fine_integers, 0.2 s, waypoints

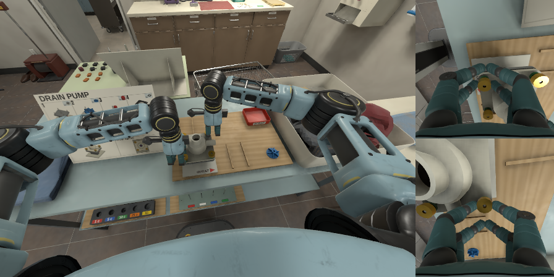R 484 -84 118, 0 0 -100, 99 -10 0, 21, tips 18 -18 131, 19 19 131, -19 7 127, -19 -6 127. L 385 59 118, 0 0 -100, 99 -10 0, 0, tips 19 9 128, 19 -7 126, -19 -19 131, -19 18 131. Base. Head -9 54. Camera 126 -11 584, 57 -9 -82, -15 -99 0
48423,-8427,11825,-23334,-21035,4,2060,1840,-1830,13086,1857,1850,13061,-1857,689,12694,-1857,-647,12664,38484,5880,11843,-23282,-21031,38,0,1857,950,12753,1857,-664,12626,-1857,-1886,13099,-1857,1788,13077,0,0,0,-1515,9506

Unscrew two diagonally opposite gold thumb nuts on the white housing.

49252,-8319,11767,-18336,-25501,15,465,1840,716,11746,1857,-1643,10945,-1857,-1511,11194,-1857,1653,11164,37659,5727,11794,-18439,-25466,-25,0,1857,-450,11953,1857,1436,11226,-1857,1778,10961,-1857,-1806,10948,1,-2,-1,-1518,9503
